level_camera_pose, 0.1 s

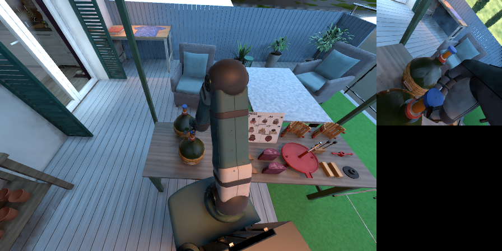R 29 721 528, 0 100 2, -20 -2 98, 34, tips 15 21 125, 21 71 125, 4 69 125. Base. Head -17 52. Camera 1804, 0 78 62, 100 0 0
R507680382500600502480498598034t500500500i500500500m500500500 B500500500 E500500

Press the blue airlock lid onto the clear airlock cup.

R507681382500600502481498598019t500508499i500494499m499498499
